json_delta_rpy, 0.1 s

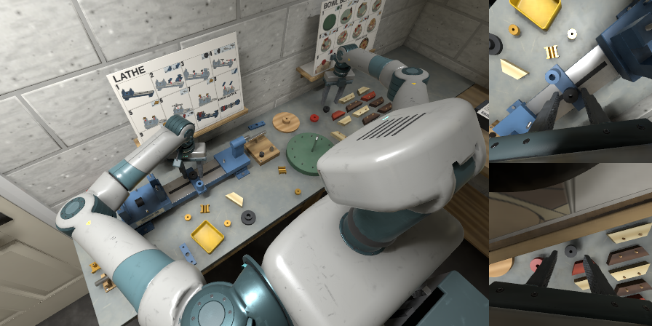R 616 -701 70, 0 1 -100, -42 -91 -1, 59. L 590 78 99, 1 -1 -100, 51 86 0, 51. Base. Camera 48 221 926, 47 -34 -82, -56 -83 1

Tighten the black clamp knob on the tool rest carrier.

{"left": {"position": {"x": -0.1, "y": 0.0, "z": 0.0}, "rotation": {"roll": 0.1, "pitch": -0.4, "yaw": 6.7}}}
